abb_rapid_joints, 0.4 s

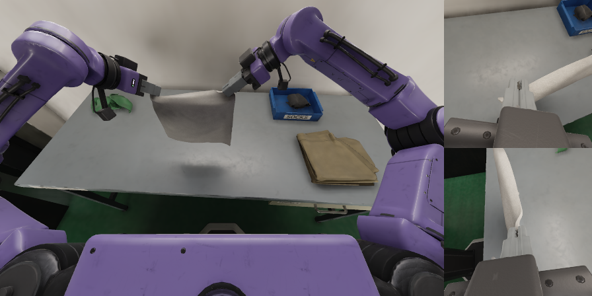R joints 101 41 99 94 -31 -80 -14, 511 -18 1169, 0 72 -69, 100 0 0, 3. L joints 91 70 119 123 -64 -89 54, 505 202 1174, 59 -35 -73, -48 -88 4, 4. Torso joints 751. Base. Head 0 57. Camera 120 0 1453, 54 0 -84, 0 -100 0
T_ROB_R: MoveAbsJ [101.3,41.0,99.1,93.8,-30.8,-79.7,-14.1], vmax, fine, tool0;
T_ROB_R: g_MoveTo 2.8;
T_ROB_L: MoveAbsJ [90.6,70.2,118.9,122.9,-64.5,-89.3,53.6], vmax, fine, tool0;
T_ROB_L: g_MoveTo 4.4;
Set_torso [750.6];
Set_base [0.0,0.0,0.0];
Set_head [0.0,57.3];

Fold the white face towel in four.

T_ROB_R: MoveAbsJ [100.0,43.7,99.9,95.7,-30.0,-78.6,-15.8], vmax, fine, tool0;
T_ROB_R: g_MoveTo 1.7;
T_ROB_L: MoveAbsJ [94.7,69.3,114.7,129.7,-75.1,-94.6,82.8], vmax, fine, tool0;
T_ROB_L: g_MoveTo 0.0;
Set_base [-0.1,0.0,0.0];
